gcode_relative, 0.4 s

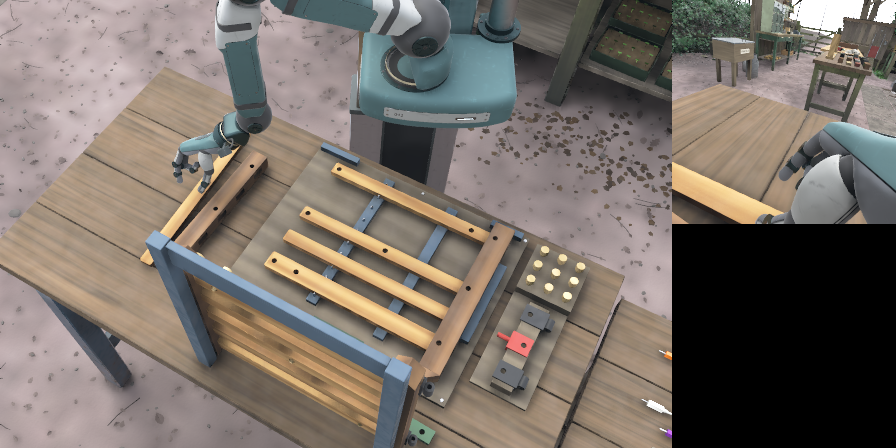R 187 -479 63, 48 -21 -85, -41 -91 0, 26, tips 14 19 124, 15 75 125, 6 44 74. Base. Camera 1101 -82 1397, -53 -4 -85, -7 100 0

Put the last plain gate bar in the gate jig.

G91 G1 X0.8 Y3.0 Z-18.7 A0.0 B0.0 C0.0 S26.3
